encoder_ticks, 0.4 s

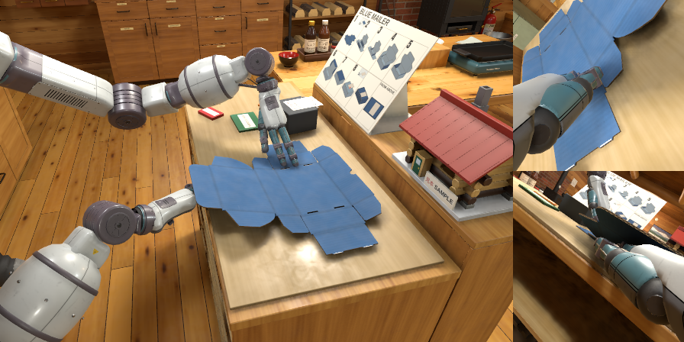R joints 25 28 -28 132 1 -50 23, 572 -49 739, 42 18 -89, 82 35 46, 35, tips 72 128 92, 37 177 119, 6 190 126. L joints 76 23 -24 76 59 -91 -70, 857 198 792, 19 14 -97, -5 99 13, 36, tips 72 -128 92, 37 -178 119, 5 -191 124. Torso joints 384. Base. Camera 538 -760 1388, 21 79 -57, 96 -26 -1
2336,2372,1727,3552,2063,1476,2313,35,72,128,92,37,177,119,6,190,126,2912,2306,1779,2914,2722,1009,1249,36,72,-128,92,37,-178,119,5,-191,124,384,0,0,2048

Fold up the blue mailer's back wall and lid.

2342,2308,1704,3543,2002,1441,2313,35,72,128,92,38,177,120,7,191,124,2918,2305,1761,2911,2701,1003,1254,32,73,-128,91,39,-176,122,9,-185,130,384,0,0,2048
